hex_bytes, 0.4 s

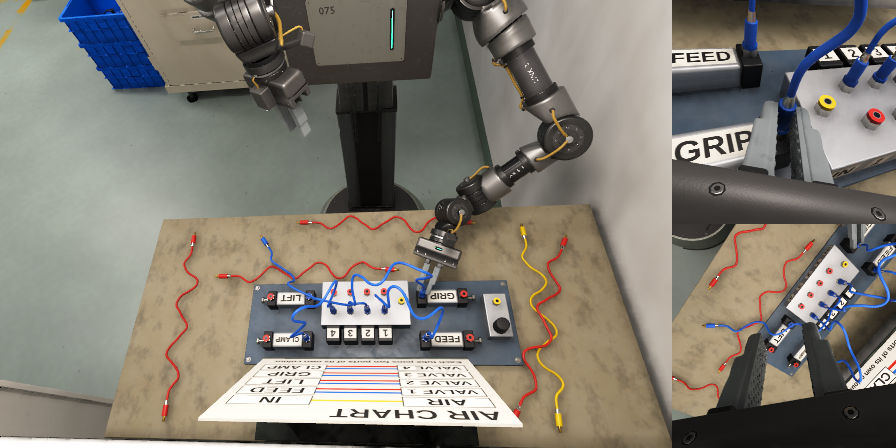R -135 552 533, 20 97 -12, 76 -23 -61, 30. L 121 971 350, -40 41 -82, -90 1 44, 12. Base. Camera 1048, -9 87 49, 99 11 0

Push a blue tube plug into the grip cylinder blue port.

69965FA7B8AC827AE7CC37D07FC7B17EB7F97F9C0D800800800
